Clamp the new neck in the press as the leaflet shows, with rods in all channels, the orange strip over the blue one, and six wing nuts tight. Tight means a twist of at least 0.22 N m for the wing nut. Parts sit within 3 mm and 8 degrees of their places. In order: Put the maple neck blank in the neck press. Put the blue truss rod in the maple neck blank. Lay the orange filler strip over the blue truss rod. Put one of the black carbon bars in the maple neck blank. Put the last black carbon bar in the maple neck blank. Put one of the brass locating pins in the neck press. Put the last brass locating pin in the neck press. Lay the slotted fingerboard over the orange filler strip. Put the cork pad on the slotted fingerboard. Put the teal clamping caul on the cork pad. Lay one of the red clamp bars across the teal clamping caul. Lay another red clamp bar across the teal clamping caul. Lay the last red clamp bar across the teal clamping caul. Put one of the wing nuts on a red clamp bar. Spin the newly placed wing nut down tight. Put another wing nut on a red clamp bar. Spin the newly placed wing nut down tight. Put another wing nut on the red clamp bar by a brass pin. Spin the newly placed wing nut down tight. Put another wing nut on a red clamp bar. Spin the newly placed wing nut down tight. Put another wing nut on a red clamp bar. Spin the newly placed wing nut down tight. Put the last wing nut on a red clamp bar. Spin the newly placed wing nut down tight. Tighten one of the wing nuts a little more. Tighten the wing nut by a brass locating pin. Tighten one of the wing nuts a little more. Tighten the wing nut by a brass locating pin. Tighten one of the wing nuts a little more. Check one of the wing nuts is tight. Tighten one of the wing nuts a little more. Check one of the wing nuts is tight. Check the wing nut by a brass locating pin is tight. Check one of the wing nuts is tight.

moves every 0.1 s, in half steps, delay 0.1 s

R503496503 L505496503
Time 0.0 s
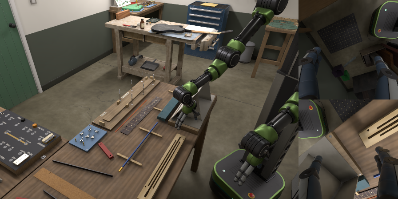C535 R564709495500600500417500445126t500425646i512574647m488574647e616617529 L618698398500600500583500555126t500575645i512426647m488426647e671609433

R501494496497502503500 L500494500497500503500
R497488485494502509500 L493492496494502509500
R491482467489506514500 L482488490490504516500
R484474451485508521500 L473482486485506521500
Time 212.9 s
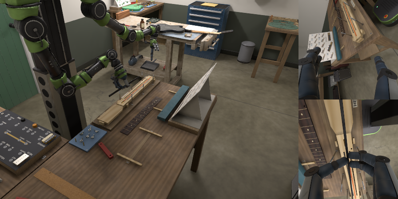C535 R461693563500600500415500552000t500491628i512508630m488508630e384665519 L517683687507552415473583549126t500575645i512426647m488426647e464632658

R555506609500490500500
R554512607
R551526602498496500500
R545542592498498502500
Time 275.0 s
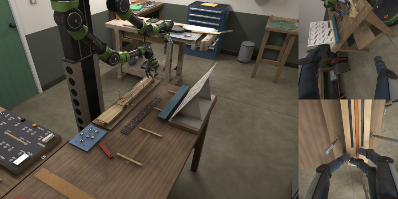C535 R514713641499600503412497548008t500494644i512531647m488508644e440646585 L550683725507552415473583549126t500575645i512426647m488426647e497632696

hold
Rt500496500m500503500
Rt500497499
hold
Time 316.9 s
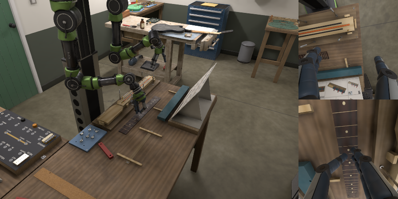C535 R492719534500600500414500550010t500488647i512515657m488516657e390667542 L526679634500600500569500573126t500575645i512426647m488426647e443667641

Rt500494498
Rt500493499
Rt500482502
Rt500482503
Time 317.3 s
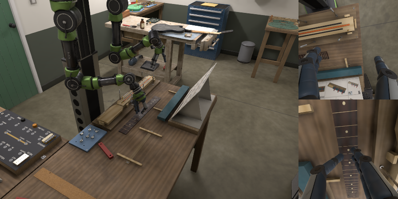C535 R492719534500600500414500550020t500479647i512515657m488516657e390667542 L526679634500600500569500573126t500575645i512426647m488426647e443667641

Rt500482502
Rt500484500
Rt500486499
Rt500487498
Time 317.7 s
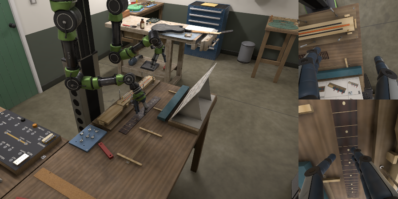C535 R492719534500600500414500550042t500457650i512515657m488516657e390667542 L526679634500600500569500573126t500575645i512426647m488426647e443667641

Rt500488497
Rt500488497
hold
Rt500494498
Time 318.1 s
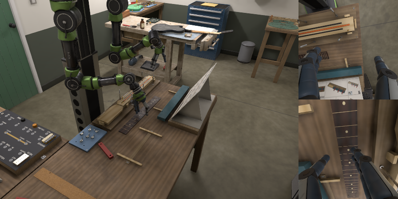C535 R492719534500600500414500550056t500442647i512515657m488516657e390667542 L526679634500600500569500573126t500575645i512426647m488426647e443667641

hold
hold
R497502505502500502500
R498502510
R498504516505500505500
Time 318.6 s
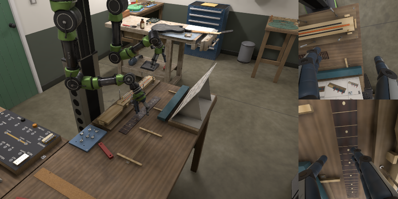C535 R492719534500600500414500550060t500438645i512515657m488516657e390667542 L526679634500600500569500573126t500575645i512426647m488426647e443667641

R497504522506500508500
R496506526508500508500
R496506528508500508500
R496506528508500508500
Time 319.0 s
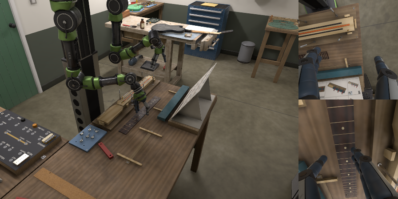C535 R491720537496600503414495550060t500438645i512515657m488516657e392667542 L526679634500600500569500573126t500575645i512426647m488426647e443667641

R496506526508502508500
R497504522507502506500
R498504516505500505500
R500502510
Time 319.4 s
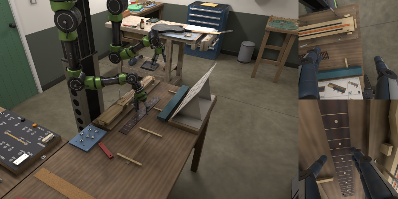C535 R491721542492599508414489551060t500438645i512515657m488516657e394667542 L526679634500600500569500573126t500575645i512426647m488426647e443667641

hold
hold
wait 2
R498502500
R498506500
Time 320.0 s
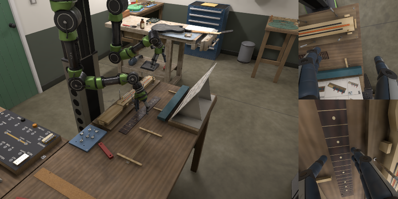C535 R491721543491599509414487550060t500438645i512515657m488516657e395667542 L526679634500600500569500573126t500575645i512426647m488426647e443667641

R498510500
R498510500
R498510502
hold
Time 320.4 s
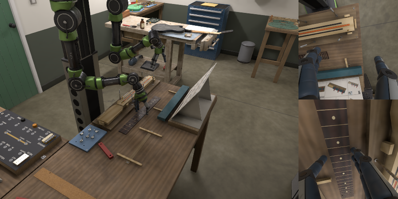C535 R491723543491599509414487550060t500438645i512515657m488516657e395667542 L526679634500600500569500573126t500575645i512426647m488426647e443667641

R498506502
hold
R500504500
R500504500
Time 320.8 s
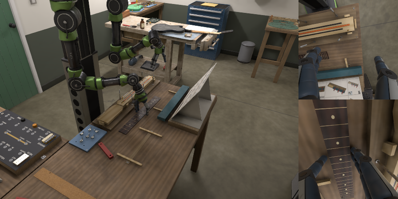C535 R491724543491599509414487550060t500438645i512515657m488516657e395667542 L526679634500600500569500573126t500575645i512426647m488426647e443667641

hold
R498504500
hold
R498500500
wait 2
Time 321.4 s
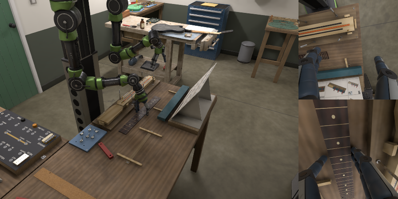C535 R491724543490599509414487550061t500438645i512516657m488516657e395667542 L526679634500600500569500573126t500575645i512426647m488426647e443667641

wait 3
R498500502498500502500
R498500502495500503500
R498502502495500503500
hold
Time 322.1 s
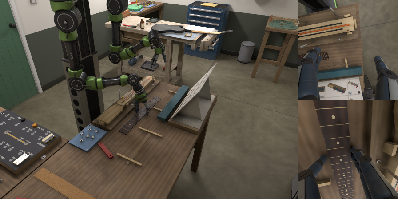C535 R491724543489599507414487550061t500438645i512516657m488516657e396668542 L526679634500600500569500573126t500575645i512426647m488426647e443667641

hold
R496502499t500501501
hold
Rt500502502
hold
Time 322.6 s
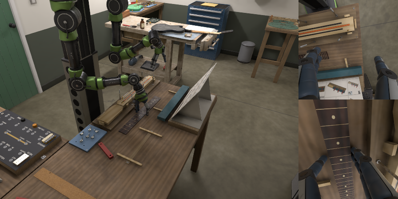C535 R491724543489599506414487550061t500438646i512516657m488516656e396668542 L526679634500600500569500573126t500575645i512426647m488426647e443667641

Rt500502501
Rt500512501
Rt500513501
hold
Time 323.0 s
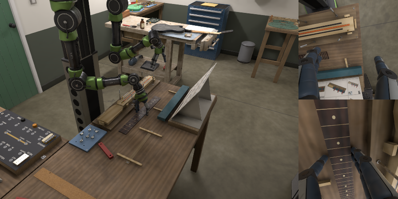C535 R491724543490599506414488550057t500441647i512516657m488516657e396668542 L526679634500600500569500573126t500575645i512426647m488426647e443667641

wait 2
Rt500505501
Ri500498500
Rm500498500
hold
Rm500499500
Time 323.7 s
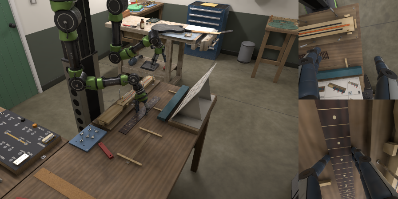C535 R491724543490599506414488550054t500445647i512516657m488517657e396668542 L526679634500600500569500573126t500575645i512426647m488426647e443667641

hold
hold
R496502501
hold
R496500501
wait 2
Rt500506500
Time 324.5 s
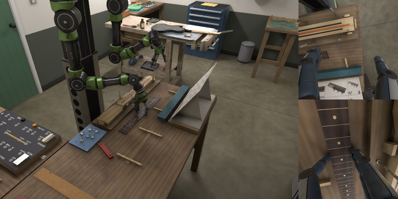C535 R491724543489599506414488550053t500446647i512516657m488517657e396668542 L526679634500600500569500573126t500575645i512426647m488426647e443667641

hold
hold
R498500500
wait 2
Rt500515499
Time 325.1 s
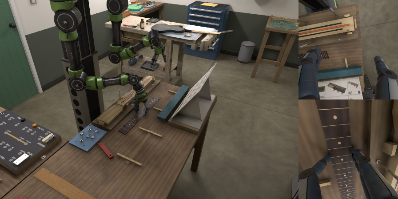C535 R491724543489599507414487550053t500448647i512517657m488517657e396668542 L526679634500600500569500573126t500575645i512426647m488426647e443667641

Rt500517499
hold
Rt500510499i500494499m500495499
Rt500499500i500496499m500497500
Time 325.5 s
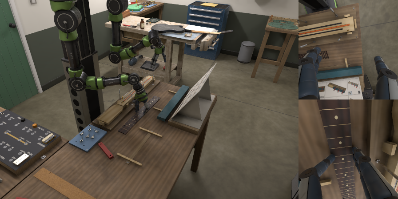C535 R491723543489599506414488550043t500459646i512518657m488519657e396667542 L526678634500600500569500573126t500575645i512426647m488426647e443667641

Rt500501500i500494499m500496499
Rt500499500i500496499m500497500
hold
hold
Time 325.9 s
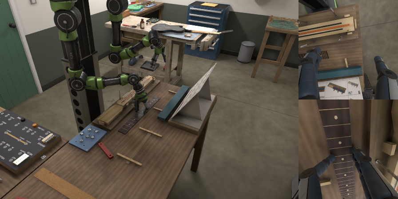C535 R491723543489599506414487550043t500458646i512517657m488518657e396668542 L526678634500600500569500573126t500575645i512426647m488426647e443667641

R498496500 L510498490490488491500
R498488500 L523498481477474483500
R497478497 L544498469461454473500
R494470490t500503500 L562496461450440466500
